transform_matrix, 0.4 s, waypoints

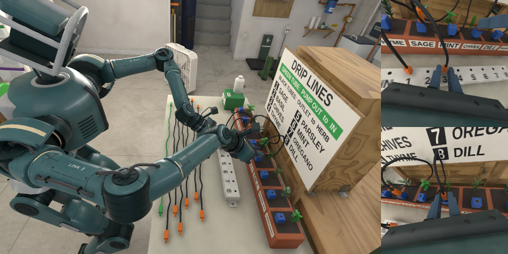R 699 -78 917, 79 26 -56, 31 -95 -1, 17. L 607 26 849, 80 -21 -57, -25 -97 0, 17. Base. Camera 429 -582 1435, 4 77 -64, 100 -1 6
right matrix: 0.533 0.315 0.785 0.699 0.172 -0.949 0.264 -0.078 0.828 -0.006 -0.560 0.917; gripper: 0.017
left matrix: 0.548 -0.250 0.798 0.607 -0.140 -0.968 -0.208 0.026 0.825 0.002 -0.565 0.849; gripper: 0.017
base: 0.000 0.000 0.000

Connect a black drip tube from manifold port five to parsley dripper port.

right matrix: 0.594 0.440 0.673 0.650 0.385 -0.891 0.242 -0.098 0.706 0.115 -0.699 0.957
left matrix: 0.617 -0.397 0.680 0.560 -0.374 -0.908 -0.191 0.063 0.693 -0.136 -0.708 0.894
